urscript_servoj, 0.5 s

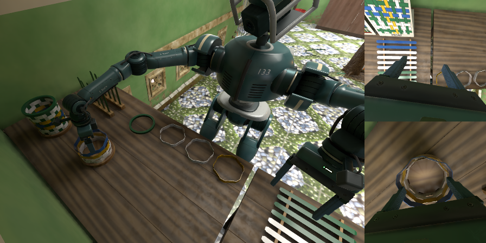R joints 90 43 -100 44 -85 78 29, 605 -456 102, 8 -5 -100, -48 -88 0, 104. L joints 128 59 -106 106 -79 81 31, 487 269 319, 38 -10 -92, -25 -97 0, 90. Torso joints 348. Base. Camera 761 125 732, -57 -37 -74, -56 83 2
servoj([1.5788, 0.7580, -1.7513, 0.7723, -1.4911, 1.3691, 0.5091]) # right
rq_move(14) # right
servoj([2.2355, 1.0355, -1.8573, 1.8460, -1.3831, 1.4181, 0.5470]) # left
rq_move(47) # left
set_torso([0.348])
set_base([0.000, 0.000, 0.0000])

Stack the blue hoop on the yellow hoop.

servoj([1.5696, 0.7528, -1.7504, 0.7649, -1.4909, 1.3611, 0.5070]) # right
rq_move(8) # right
set_base([0.000, 0.000, -0.0002])
